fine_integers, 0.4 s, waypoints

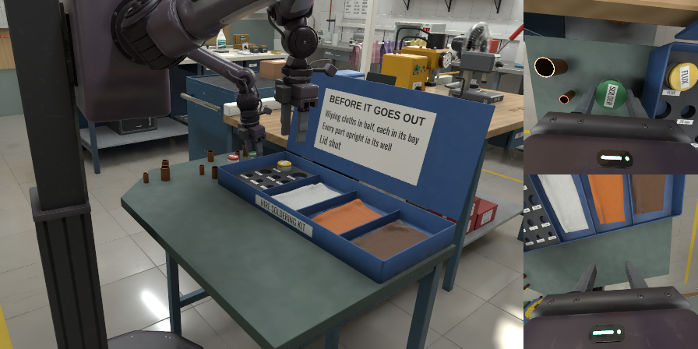R 391 -193 282, -1 0 -100, 0 -100 0, 53. L 568 309 43, 17 2 -99, 13 -99 0, 53. Base. Camera -146 -984 562, 46 80 -37, 87 -49 3
39147,-19326,28200,-31382,-50,97,5313,56766,30895,4285,-31111,-2036,-2690,5333,0,0,0

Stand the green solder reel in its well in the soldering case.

39133,-19409,28196,-31378,-274,-13,5313,57018,30308,9158,-31106,-2212,-2770,5103,-16,28,5
